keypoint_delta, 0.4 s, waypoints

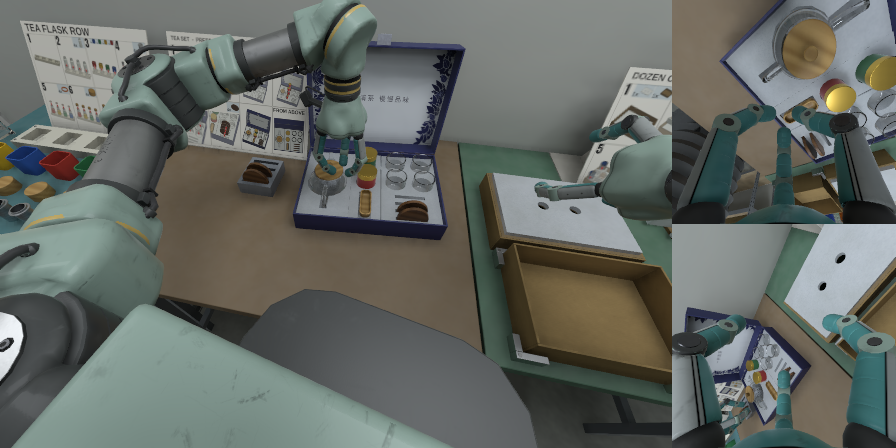R 375 273 301, 16 63 76, -16 78 -61, 95, tips 0 -56 147, 49 28 147, -48 28 147. L 11 367 432, 1 100 -3, 20 3 98, 22, tips 0 19 146, 17 -10 147, -17 -9 147. Base. Head 22 52. Camera 521, 0 79 61, 100 0 0

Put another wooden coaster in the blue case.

R499500500502496503501503498t500500501i500500500m500500500 L346507570500499505499499496t500500500i500500500m499500500 B500500500 E501500
